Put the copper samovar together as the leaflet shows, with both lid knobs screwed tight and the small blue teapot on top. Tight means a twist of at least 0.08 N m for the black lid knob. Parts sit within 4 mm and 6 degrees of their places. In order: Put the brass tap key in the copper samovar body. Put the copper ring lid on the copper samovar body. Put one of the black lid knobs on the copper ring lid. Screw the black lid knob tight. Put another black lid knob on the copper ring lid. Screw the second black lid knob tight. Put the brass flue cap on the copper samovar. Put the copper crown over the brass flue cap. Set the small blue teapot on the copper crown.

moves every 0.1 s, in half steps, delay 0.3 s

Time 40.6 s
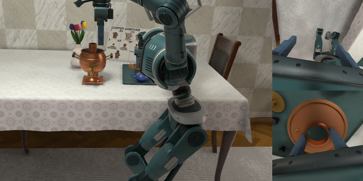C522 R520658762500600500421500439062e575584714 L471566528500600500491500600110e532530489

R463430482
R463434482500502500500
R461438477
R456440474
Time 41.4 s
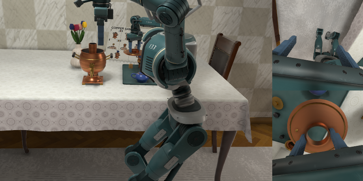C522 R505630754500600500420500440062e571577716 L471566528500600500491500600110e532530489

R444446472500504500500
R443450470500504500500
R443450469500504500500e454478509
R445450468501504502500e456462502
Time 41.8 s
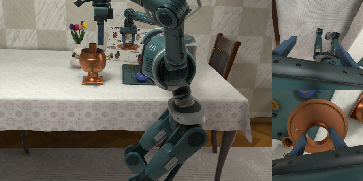C522 R494618748500600500419500442062e563576719 L471566528500600500491500600110e532530489

R446454465e457458500
R446460465500502500500e454464498
R441470465500504500500e451462495
R437480460498504501500e449460490
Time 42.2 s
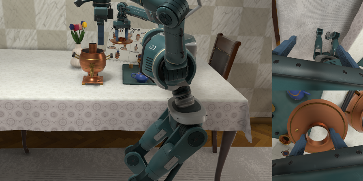C522 R482608742500600501417501444062e553572721 L471566528500600500491500600110e532530489

R431484456499504503500e447456486
R427486455501504502500e441460486
R427486455501504502500
R432486458501504502500
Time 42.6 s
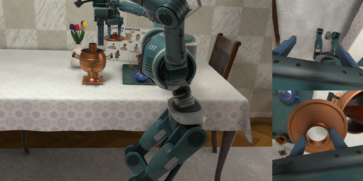C522 R470603734501600500416501446062e543564720 L471566528500600500491500600110e532530489

R435488459501504502500
R434494457501504502500
R434502457500504500500
R437508460
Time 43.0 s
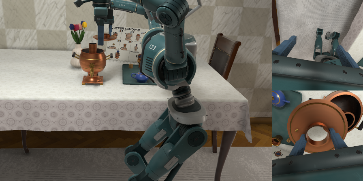C522 R455600725501600500414501449062e530557717 L471566528500600500491500600110e532530489

R449510468
R465510477
R484506487
hold
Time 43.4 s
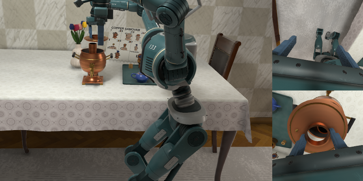C522 R442602716501600500413501451062e518552712 L471566528500600500491500600110e532530489

hold
hold
hold
hold
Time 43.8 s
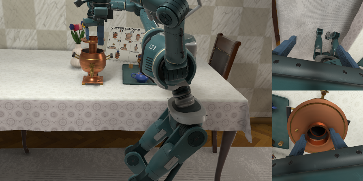C522 R439603714501600500413501451062e513551710 L471566528500600500491500600110e532530489

R500500500
R498504501
R497508499
R496508500
R497508499
R499508498
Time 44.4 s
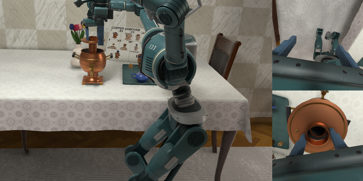C522 R438604714501600500413501451062e513551710 L471566528500600500491500600110e532530489

R499510498
R499508498
R499510498
R502510499
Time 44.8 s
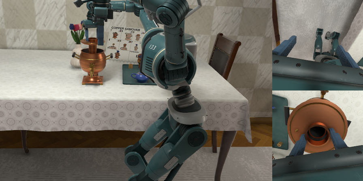C522 R438606714501600500413501451062e513552710 L471566528500600500491500600110e532530489

R502512499
R502510499
R502512499
R500512500
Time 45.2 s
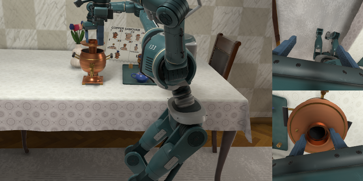C522 R438609713501600501413501451062e513553710 L471566528500600500491500600110e532530489

R500510500
R500510500
R500508500
R500508500
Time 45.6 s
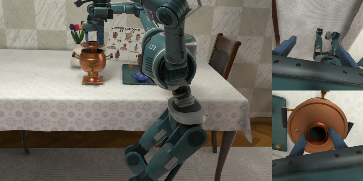C522 R438611713501600500413501451062e513553711 L471566528500600500491500600110e532530489

R500508500
R500510500
R498512501
R500512500
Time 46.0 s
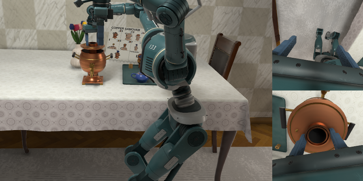C522 R438613713501600500413501451062e513554712 L471566528500600500491500600110e532530489

R502510499
R502508499
R500508500
R500508500
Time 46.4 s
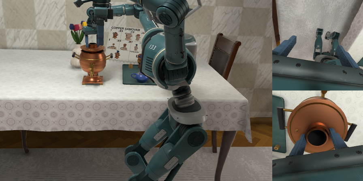C522 R438616714501600501413501451062e513555712 L471566528500600500491500600110e532530489

R500508500
R499510498
R499512498
R502512499
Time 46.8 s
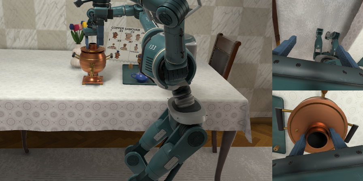C522 R438618713501600500413501451062e513556712 L471566528500600500491500600110e532530489

R502510499
R500508500
R500512500500500500500
R500498500
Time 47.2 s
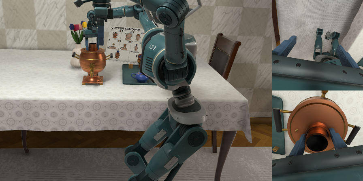C522 R438621713500600500413501451062e512557713 L471566528500600500491500600110e532530489

hold
hold
hold
hold
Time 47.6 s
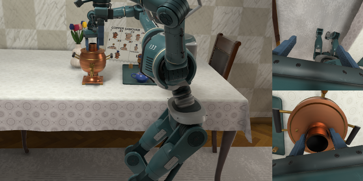C522 R438621713500600500413500451062e513557713 L471566528500600500491500600110e532530489

hold
R500500500
R498502501
hold
R500504500
R500506500
hold
R500508500
R501510502
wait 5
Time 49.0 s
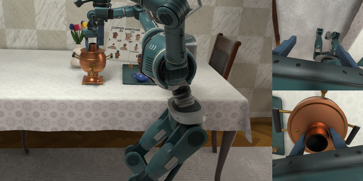C522 R438621713500600500413500451062e512557713 L471566528500600500491500600110e532530489

R498506501
R498504501500500500515
R498502501500500500512
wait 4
R500488500
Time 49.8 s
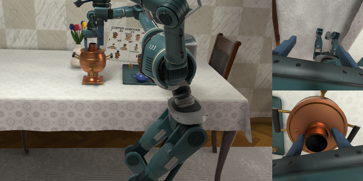C522 R438621713500600500413500451074e512557713 L471566528500600500491500600110e532530489

R500472500
R500456500
R501448502499500498492
R504446500
R507450502
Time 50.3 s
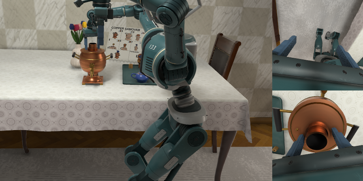C522 R438619713500600500413500451074e513556713 L471566528500600500491500600110e532530489

R510462503500500500494
R508474503
hold
R500496500
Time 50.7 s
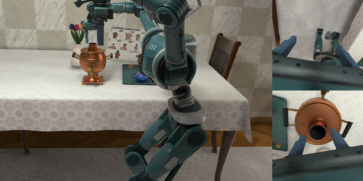C522 R438608714500600500413500451066e513553711 L471566528500600500491500600110e532530489

R500500500
hold
R505500502
R523502510502504499500
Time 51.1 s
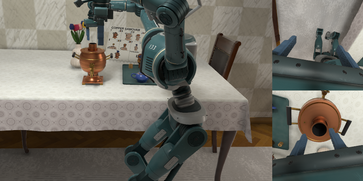C522 R439604714500600500413500451060e514552711 L471566528500600500491500600110e532530489

R544504519500508500500
R568504532500510500500
R584506538500512500492
R588514539500514500500e586538529
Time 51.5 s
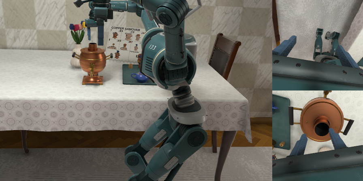C522 R442605715501600500412501452060e516552711 L471566528500600500491500600110e532530489

R588524539500516500492
R589532541501516497500
R587538541501516497494
R587542541499516498500
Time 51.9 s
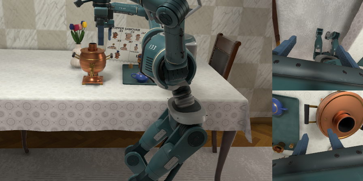C522 R459607723500600500408500460048e532560718 L471566528500600500491500600110e532530489

R584542540499516498500
R582542541500516500500
R581542542502516499500
R580540540500516500500
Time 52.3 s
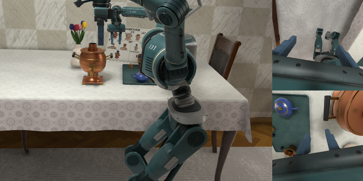C522 R477615731500600500404500471040e549561718 L471566528500600500491500600110e532530489

R577540539499516498500
R579540538499518498500
R582540539502516499500
R582540541502516499500
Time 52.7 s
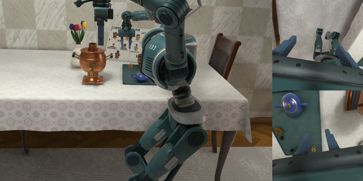C522 R493624739500600500402500482040e562559713 L471566528500600500491500600110e532530489

R583540543500516500500
R581542544500516500500
R583546543500516500500
R582544541501516497500
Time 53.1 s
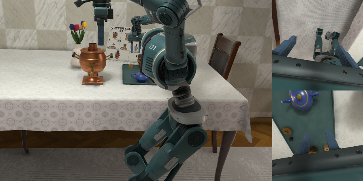C522 R510632748500600500400500494040e571559709 L471566528500600500491500600110e532530489

R582542539502516499500
R580542540500516500500
R581542544500516500500
R581542544500512500500
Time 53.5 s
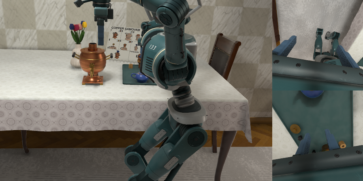C522 R527641756501600500400501506040e577562706 L471566528500600500491500600110e532530489

R578542541502508499500
R572550541
R560556539
R540552525
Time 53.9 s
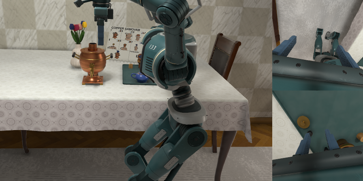C522 R544650765500600499401500515040e581567706 L471566528500600500491500600110e532530489

R520540512
R507522502
hold
hold
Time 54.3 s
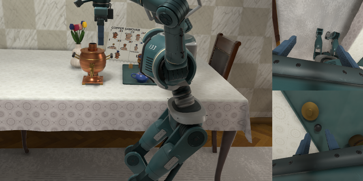C522 R555661771500600500401500516040e582574708 L471566528500600500491500600110e532530489

hold
R500504500
R497512499
R495518498
R493520498
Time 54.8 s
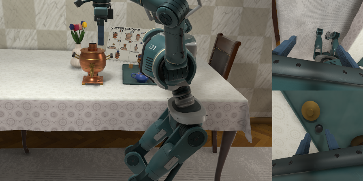C522 R556663772500600500401500516040e581576709 L471566528500600500491500600110e532530489

R494522500
R494522500
R496522500
R497520499
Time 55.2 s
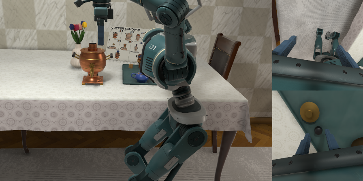C522 R555666771500600500401500516040e581577709 L471566528500600500491500600110e532530489

R498516501
R500512500
R502508499
hold
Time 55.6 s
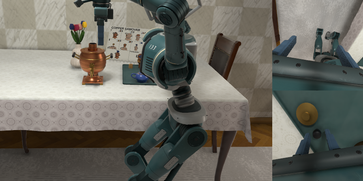C522 R554670771500600500401500516040e580579711 L471566528500600500491500600110e532530489

hold
hold
R501500502500500500495
hold
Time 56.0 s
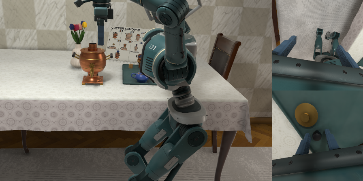C522 R554672771500600500401500516040e580580711 L471566528500600500491500600110e532530489

R500500500500500500495
R499500498500500500495
R500498500500500500495
R500500500500500500495
R500500500500500500495
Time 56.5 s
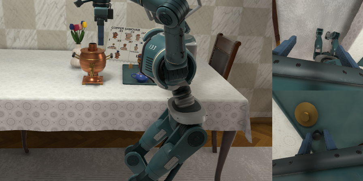C522 R554672771500600500401500516033e579580711 L471566528500600500491500600110e532530489

hold
R500500500500500500495
hold
hold
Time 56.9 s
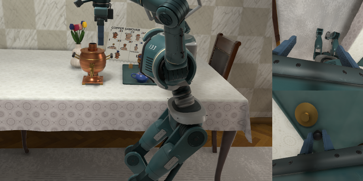C522 R554672771500600500401500516024e580580711 L471566528500600500491500600110e532530489

hold
R500478500
R497454499
R486434492e508468486
R471428486498504501500
R458428475498506501500
R450434470500506500500
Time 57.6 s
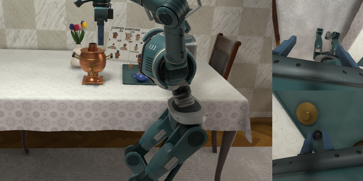C522 R554668771500600501401500516024e580577710 L471566528500600500491500600110e532530489

R446434467500506500500
R443432469498506501500
R440434467498508501500
R437440464500508500500e490470495
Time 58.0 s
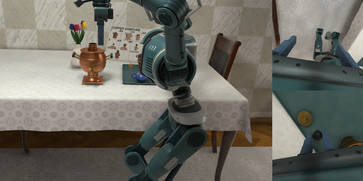C522 R546653767500600500402500520024e580569707 L471566528500600500491500600110e532530489

R434448463500510500500
R434454461500514500500
R428460459498514501500
R426460458498514501500
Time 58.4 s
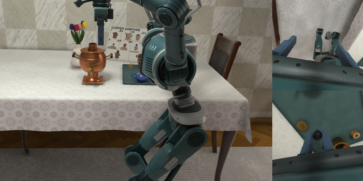C522 R534639760501600500403501525024e578561705 L471566528500600500491500600110e532530489

R427458460498514501500
R429458461500516500500
R428458457500516500500
R427458455500516500500
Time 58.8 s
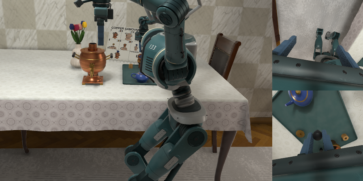C522 R519630752501600500406501534024e574555705 L471566528500600500491500600110e532530489

R427456455498514501500
R426456458499514503500
R428456457501514502500
R428458457500516500500
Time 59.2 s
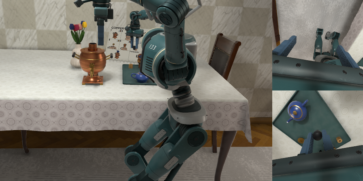C522 R504621743501600500411501545024e566550706 L471566528500600500491500600110e532530489

R428462457500516500500
R427468460500514500500
R423480457498514501500
R422490455499514503500
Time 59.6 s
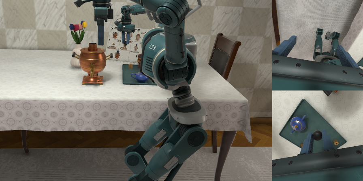C522 R489612734501600500416501554024e557546707 L471566528500600500491500600110e532530489

R419498456501512502500e433488498
R418502459501512502500
R420508460500512500500
R429514461498512501500
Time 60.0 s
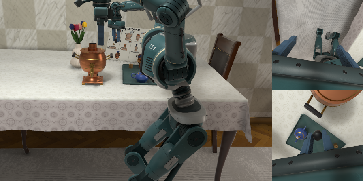C522 R473607725501600499422501563024e545544708 L471566528500600500491500600110e532530489

R449522473
R469526486
R488518496501500502500
R496506500
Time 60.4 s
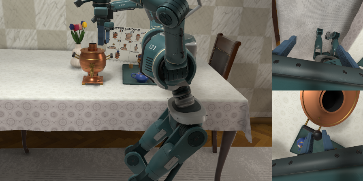C522 R457609717501600500428501569024e530542707 L471566528500600500491500600110e532530489

hold
hold
R500504500
R500506500
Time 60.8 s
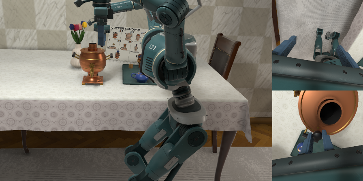C522 R453613715500600500429501570024e526543707 L471566528500600500491500600110e532530489

R497510499
R496510500
R496508500
R498506501
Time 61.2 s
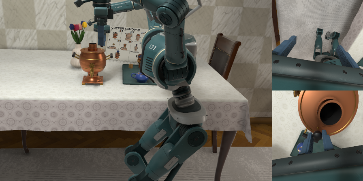C522 R453613715500600500429500570024e526543707 L471566528500600500491500600110e532530489

hold
hold
hold
R497500497
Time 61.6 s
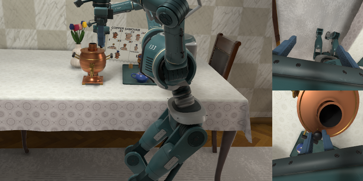C522 R452615715500600500429500570024e525544708 L471566528500600500491500600110e532530489

R494502496
hold
R497502499
hold
hold
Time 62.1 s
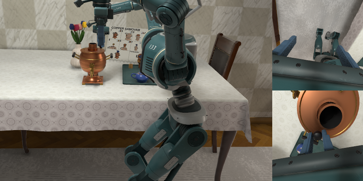C522 R451615714500600500428500570024e524544708 L471566528500600500491500600110e532530489

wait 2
R502502499
R502504499
hold
R500502500
R500504500
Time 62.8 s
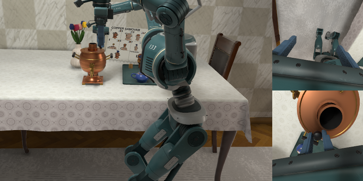C522 R451616714500600500428500570024e524544708 L471566528500600500491500600110e532530489

hold
R500504500
hold
R500504500
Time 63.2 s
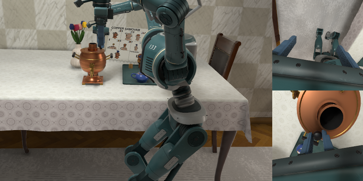C522 R451616714500600500428500570024e524544708 L471566528500600500491500600110e532530489

hold
R500500500
hold
hold
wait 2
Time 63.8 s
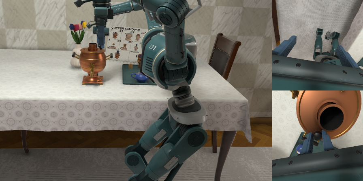C522 R451617714500600500428501570024e524544708 L471566528500600500491500600110e532530489

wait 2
R500500500
R500502500
R500504500
R500506500
R500506500500512500500
R500504500500526500500
